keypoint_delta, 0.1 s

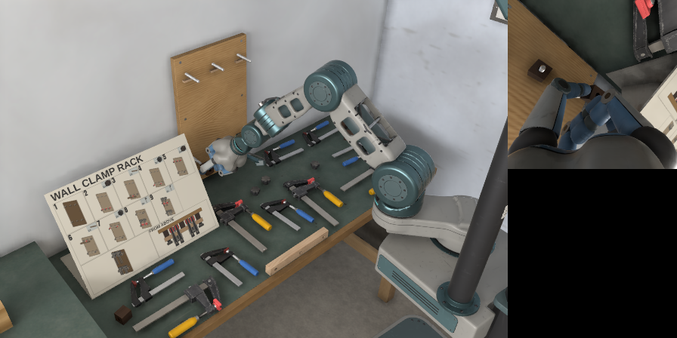R -129 991 1291, -55 75 37, -67 -13 -73, 24, tips 0 -17 156, -23 0 95, 0 26 163, 15 0 122. Base. Camera 1119, 0 61 79, 100 0 0

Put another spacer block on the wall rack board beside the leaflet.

R497500505490497489510501511t500503499i500500503m500494498r506500490 B500500500
